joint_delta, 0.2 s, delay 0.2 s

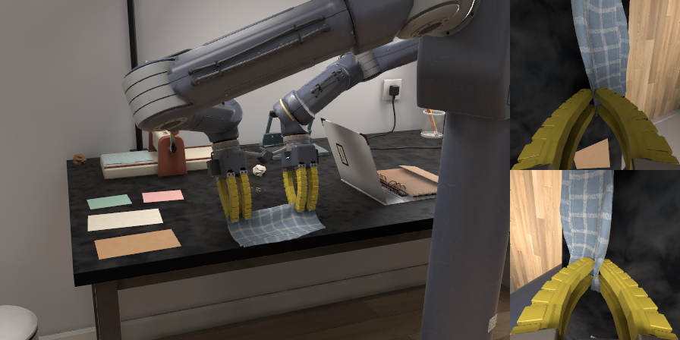R joints 69 1 -108 97 105 -75 48, 338 151 787, -31 16 -94, 88 -33 -34, 1. L joints 58 51 -88 110 112 -107 -17, 397 303 789, -34 6 -94, -88 34 34, 1. Camera -435 1034 1256, 70 -65 -30, -68 -73 0

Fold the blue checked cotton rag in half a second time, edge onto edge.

R507525517451541486421501 L516447514418525477479499
